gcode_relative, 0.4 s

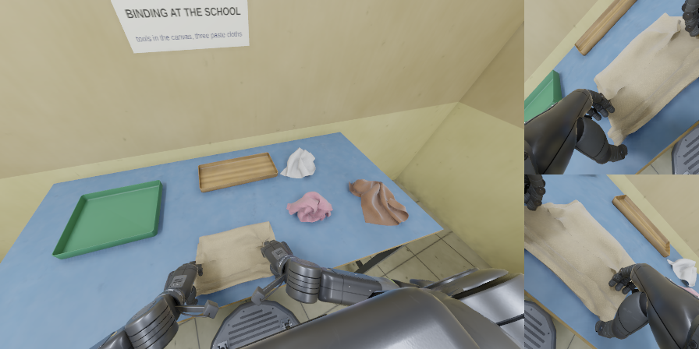R 242 -105 26, 0 0 -100, 99 17 0, 64, tips 15 7 125, 21 86 126, 4 86 125, -13 86 122, -28 90 109. L 247 136 26, 0 0 -100, -99 17 0, 60, tips 15 -10 125, 21 -84 125, 4 -84 125, -13 -85 122, -28 -87 109. Base. Camera 67 -22 663, 66 -19 -72, -27 -96 0

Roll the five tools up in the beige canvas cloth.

T1 G91 G1 X-0.1 Y0.6 Z-7.6 A0.0 B0.0 C0.0 S63.6
T1 M100 (little) 0.4 -0.9 0.4
T2 G91 G1 X-0.4 Y-0.2 Z-7.8 A0.0 B0.0 C0.0 S59.2
